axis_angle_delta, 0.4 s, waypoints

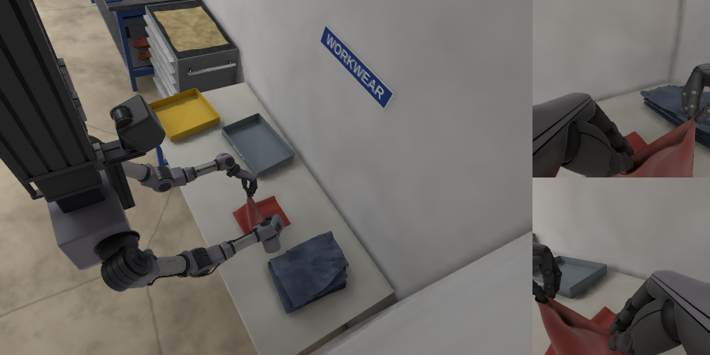R 661 -83 992, -5 60 -80, 96 26 14, 0, tips 14 38 125, 21 51 126, 5 51 127, -11 47 122, -28 48 109. L 662 78 990, -5 -60 -80, -96 26 -13, 0, tips 14 -40 125, 21 -50 126, 5 -49 126, -11 -47 122, -28 -48 109. Base. Camera 101 -626 2415, 39 43 -81, 86 -48 16

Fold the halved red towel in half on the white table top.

right position: 0.3 -0.1 -0.3; rotation: -0.80 -0.27 -0.53 0.3; thumb: 0.3 2.6 -1.1; index: -0.1 -1.3 -0.5; middle: 0.0 -1.1 -0.6; ring: 0.0 0.0 0.0; little: 0.0 0.0 0.0
left position: 0.3 0.0 -0.3; rotation: 0.69 0.28 0.67 0.5; thumb: 0.4 -2.5 -1.0; index: -0.1 1.6 -0.7; middle: 0.0 0.8 -0.4; ring: 0.0 0.0 0.0; little: 0.0 -0.1 0.0
